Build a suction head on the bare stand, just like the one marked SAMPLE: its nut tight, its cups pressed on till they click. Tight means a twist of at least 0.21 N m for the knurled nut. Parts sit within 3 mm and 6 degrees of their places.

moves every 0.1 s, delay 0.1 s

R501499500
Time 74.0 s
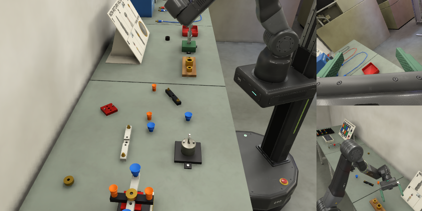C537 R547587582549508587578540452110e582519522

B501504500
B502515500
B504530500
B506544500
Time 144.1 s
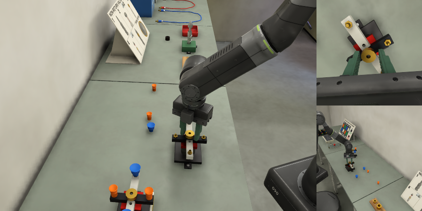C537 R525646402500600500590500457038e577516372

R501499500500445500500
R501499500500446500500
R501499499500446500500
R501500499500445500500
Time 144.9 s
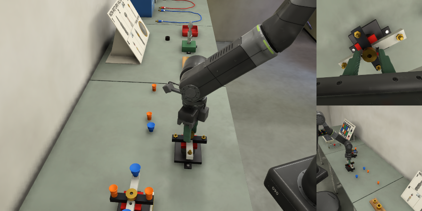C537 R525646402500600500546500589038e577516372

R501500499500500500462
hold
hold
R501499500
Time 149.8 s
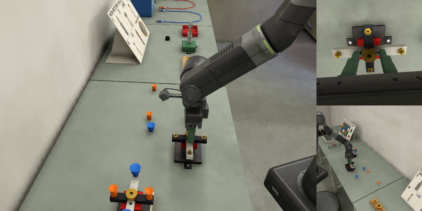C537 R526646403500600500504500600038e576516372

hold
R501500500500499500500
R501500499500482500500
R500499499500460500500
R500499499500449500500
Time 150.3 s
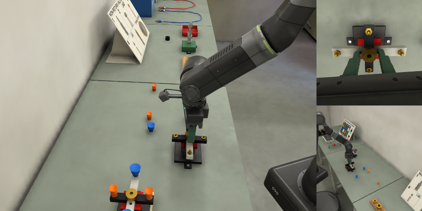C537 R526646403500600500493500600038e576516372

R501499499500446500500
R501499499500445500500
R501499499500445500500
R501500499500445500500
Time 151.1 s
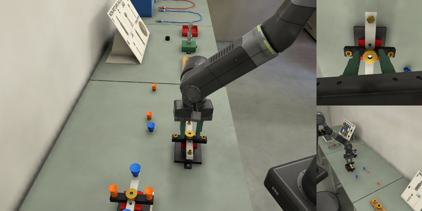C537 R525646402500600500401500486038e577516372

R500500499500445500500
R500500499500445500500
R501499500500445500500
R501499500500445500500
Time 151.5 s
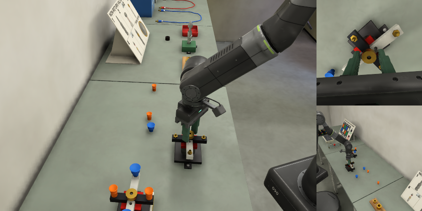C537 R525646402500600500444500417038e576516372

R501499499500445500500
R501500499500446500500
R501500500501446500500
R501499500501445500500
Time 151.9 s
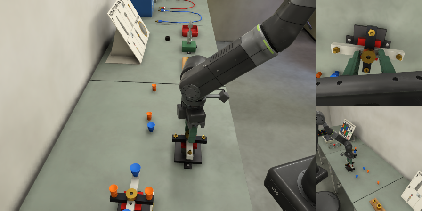C537 R525646402500600499524499403038e576516372

R501499499500445500500
R501499499500445500500
R501500499500445500500
R501500499500445500500
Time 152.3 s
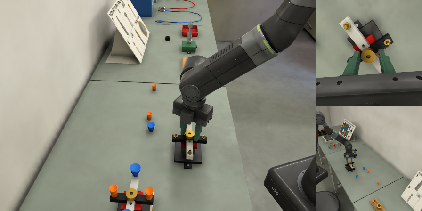C537 R525646402500600500588500453038e576516372

R501499500500445500500
R501499500500445500500
R501499500500445500500
R500500499500445500500
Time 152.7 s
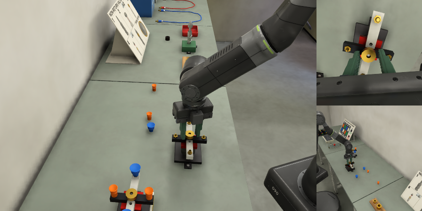C537 R526646402500600500594500534038e576516372

R500500499500446501500
R501499499500462501500
R502499500500484500500
hold
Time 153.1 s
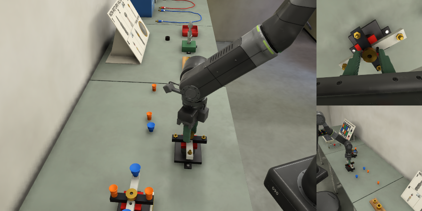C537 R525646402500600500547500588038e576516372

R500500500500500500462
R500499499
R501499499
hold
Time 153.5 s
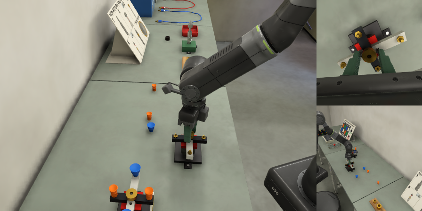C537 R525646402500600500544500590038e576516372

hold
hold
R501499499500501500500
R501499499500517500500
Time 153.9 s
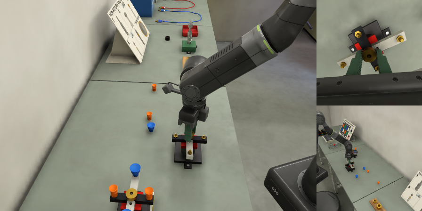C537 R525646403500600500544500590029e576516372

R501500499500539500500
R501500499500551500500
R501500499500555500500
R501500500500555500500
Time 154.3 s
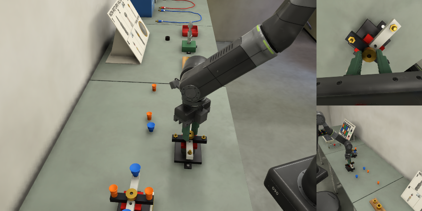C537 R525646402500600500581500558029e576516372

R501499500500555500500
R502499500500555500500
R502499500500555500500
R502499500500555500500
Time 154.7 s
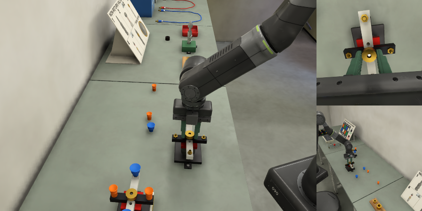C537 R525646402500600500598500478029e576516372

R503500500500555500500
R503500500500555500500
R503500499500555500500
R503500499500555500500
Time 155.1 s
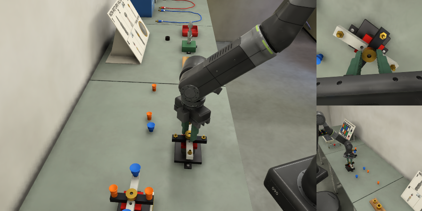C537 R525646402500600500549500413029e576516372

R504500499500555499500
R504500499500555499500
R504500498500555499500
R504500498500555500500
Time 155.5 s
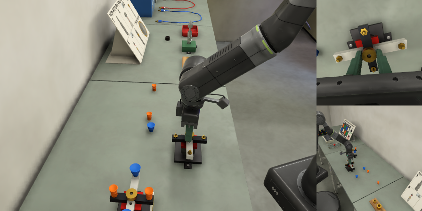C537 R525646403500600500469500405029e576516372

R503499498499555500500
R503499497499555500500
R503500497499555500500
R503500497499555500500
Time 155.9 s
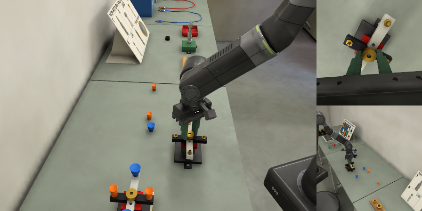C537 R525646403500600501408500460029e576516372

R502500497499555500500
R502500497499555500500
R502500497499555500500
R501500497499555500500
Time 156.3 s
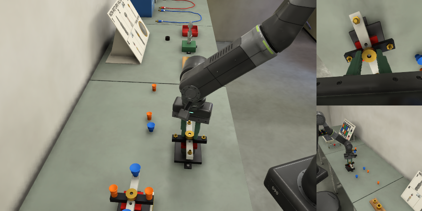C537 R525647403500600501409500541029e576517372

R501500497499555500500
R501500497500555501500
R501500497500554501500
R501500498500538500500
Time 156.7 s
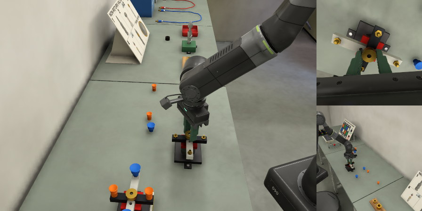C537 R526647403500600500469500595029e576517372

R500499498500516500500
hold
hold
R501499499500500500500
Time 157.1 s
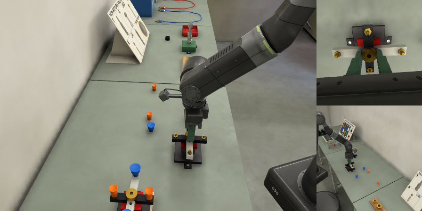C537 R526647403500600500504500600029e576517372

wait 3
R501499499500499500515
R501499499500500500509
R501499499500500500500
hold
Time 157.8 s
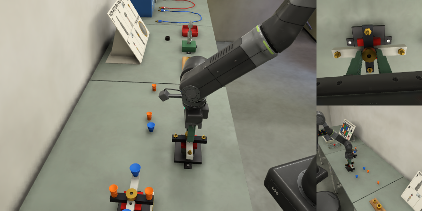C537 R526647403500600500504500600029e576516372

hold
hold
R500500500500496500500
R500500499500478500500
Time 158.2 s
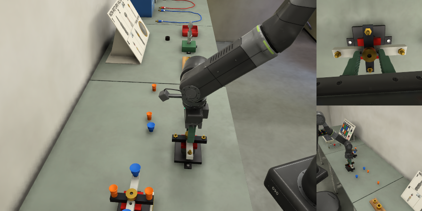C537 R526646403500600500503500600038e576516372

R501500499500458500500
R501499499500450500500
R501499499500449500500
R501499499499448500500
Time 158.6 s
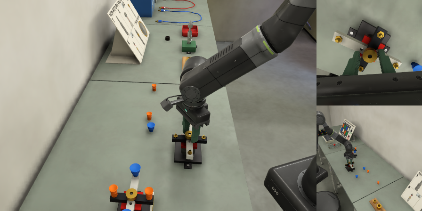C537 R525647402500600500445500583038e576517372

R501499499499448500500
R500500500500448500500
R501500500500448500500
R501499499500448500500
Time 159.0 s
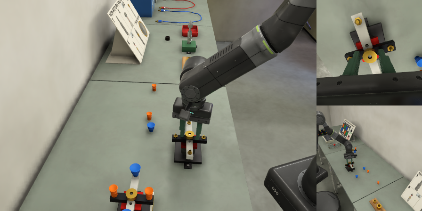C537 R525647402500600500402500519038e576517372

R501499499500448500500
R501500499500448500500
R501500500500449500500
R501499500500449500500
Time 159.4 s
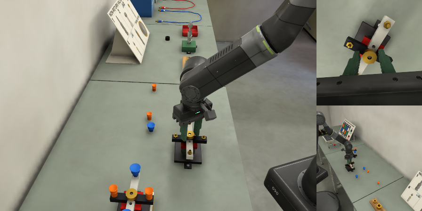C537 R525647402500600500417500444038e576517372

R501499499500448500500
R500499499500448500500
R500499499500448500500
R501500500500448500500
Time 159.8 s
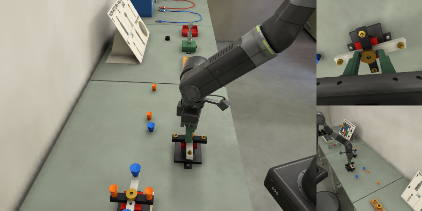C537 R525647402500600500482500402038e576517372

R501500500500448500500
R501499500500448500500
R501499499500448500500
R501499499500449500500
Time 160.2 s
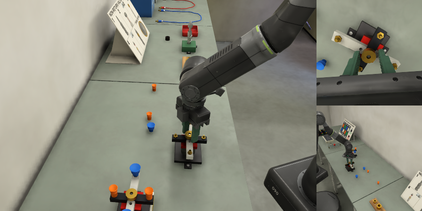C537 R525647402500600500557500418038e576517372

R501500499500449500500
R501500500500448500500
R501499500500448500500
R501499499500448501500
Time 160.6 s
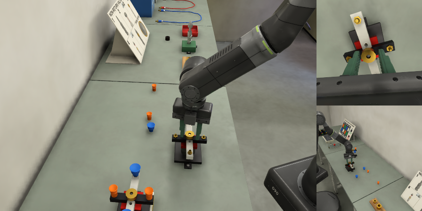C537 R525647402501600500598499482038e576517372

R501499499500448501500
R501500500500448500500
R500500500500452500500
R500499499500470500500
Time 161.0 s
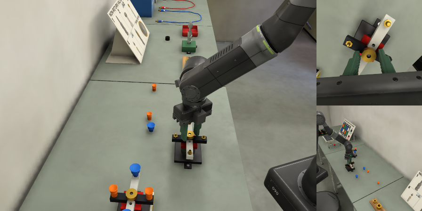C537 R525647402500600500582500557038e576517372

R501499499
hold
R501500500500500500462
hold
R501499499
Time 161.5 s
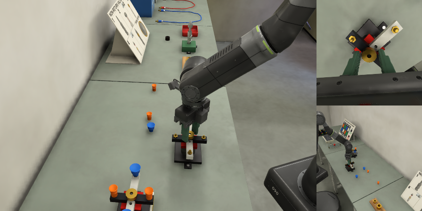C537 R525647402500600500571500571038e576517372

hold
hold
hold
R501499499500504500500
R501499499500522500500
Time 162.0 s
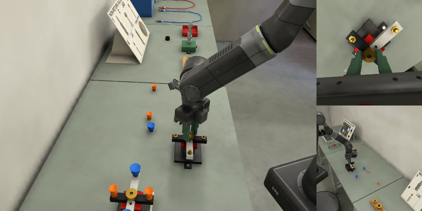C537 R525647402500600500571500571029e576517372

R501499499500541500500
R501499499500549500500
R501499499500551500500
R502499500500552500500
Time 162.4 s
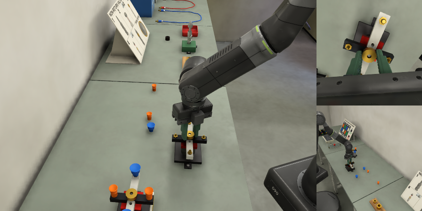C537 R525647402500600500596500527029e576517372

R502499500500551500500
R502499500500551500500
R502499499500551500500
R502499499500551500500
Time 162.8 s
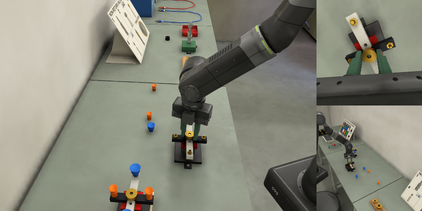C537 R525647402500600500587500451029e576517372

R503499499500551500500
R503499499500551500500
R503499499500552500500
R503499499500552499500
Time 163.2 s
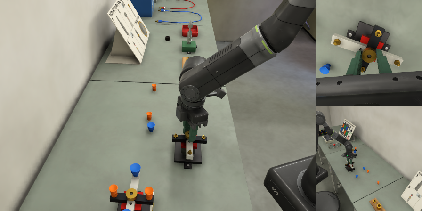C537 R525647403500600500528500404029e576517372

R503499499500552499500
R502499498500552500500
R501499499500551500500
R501499499500552500500
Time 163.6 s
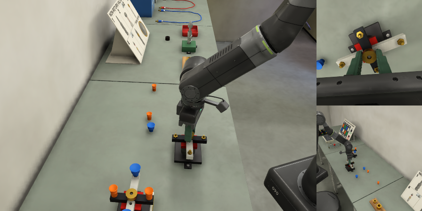C537 R525647403500600500452500412028e576517372

R500499499500553500500
R501499499500553500500
R501499500501549500500
R501499500501530500500
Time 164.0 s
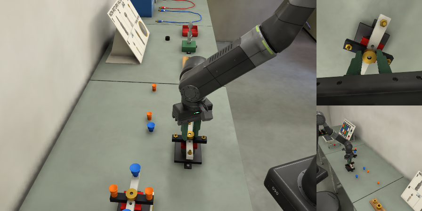C537 R525647402500600499404500471029e576517372

R502500500500511500500
hold
R502500500500501500500
R502500500500501500514
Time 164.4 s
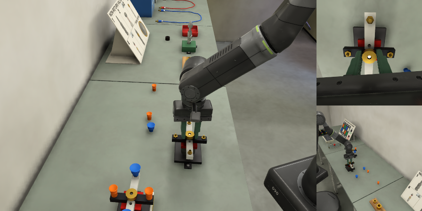C537 R525647402500600500400500497029e576517372

R502500500500501500511
hold
hold
hold
hold
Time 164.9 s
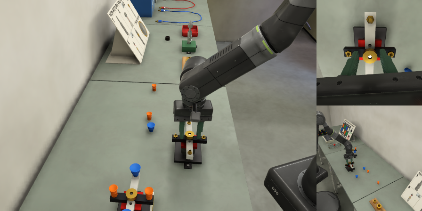C537 R525647403500600500400500498043e576517372

R500497499
R500489502501499500500
R499482507501498501507
R494482522502495501500
R488486539504492501500
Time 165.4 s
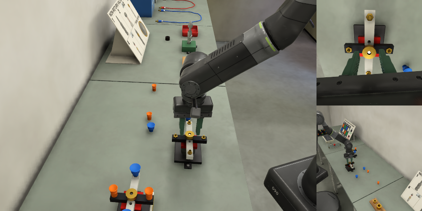C537 R525643404500600501400500496040e579515372

R484494548505490502500
R484501549506489503500
R485505549506489503500
R485506549506490502500
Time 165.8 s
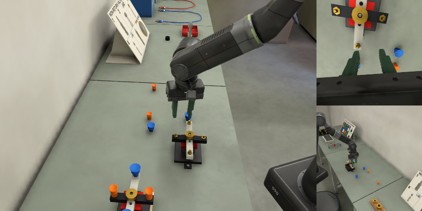C537 R519640423496600507402498482040e576518379

R484506550506490502500
R484506549506489502500
R484506549506489503500
R484506549506489503500
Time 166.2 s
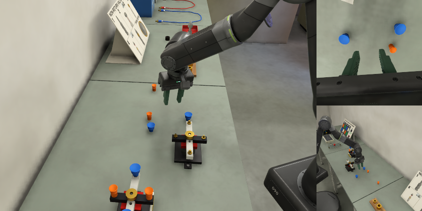C537 R512643445492599514406497466040e568524390

R484506549506489503500
R484506549506490503500
R484505549506490503500
R484505549506489502500
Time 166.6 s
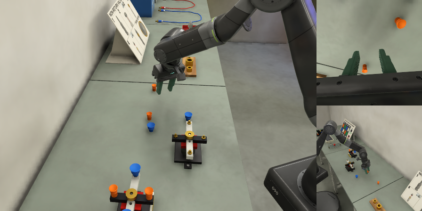C537 R505646467485597520413497451040e563533401

R485507548506489502500
R485509545505490503500
R487510537505492503500
R491511528504494502500
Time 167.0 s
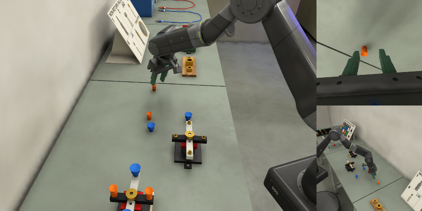C537 R498649489479595524422499438040e558543413

R495513517502496501500
R497514509501498501500
R498508504
R500502501501500500500
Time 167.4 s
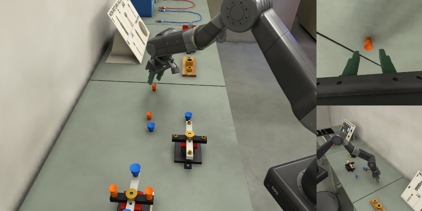C537 R495655498476593526426499432040e556551419

hold
hold
R501506499
R501514498
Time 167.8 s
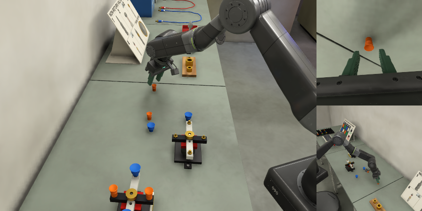C537 R495656498476593527426500432040e555551419

R501517498
R501515499
R501508499
hold
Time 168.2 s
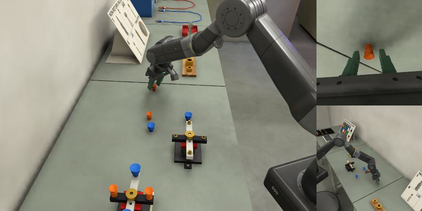C537 R495663498476593527426500432040e554555421

hold
R501499500
hold
hold
R501499500
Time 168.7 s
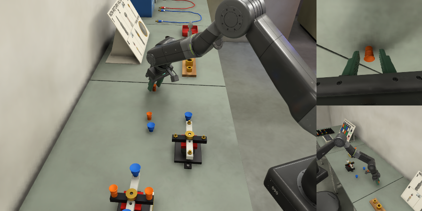C537 R495663498476593527426500432040e553555421

hold
hold
hold
R501499499500500500460
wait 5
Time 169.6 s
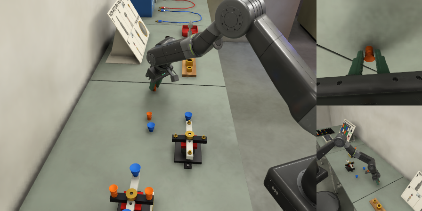C537 R495663498476593527426500432020e554555421

R502494497
R504486493
R508479482
R515478468
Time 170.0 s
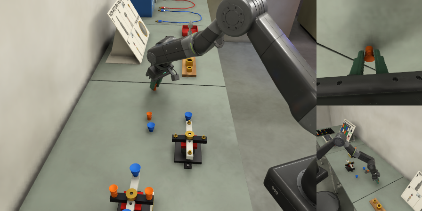C537 R495661497476593527426500432020e555553420

R519479458
R521482455500499500500
R521485454
R521486453
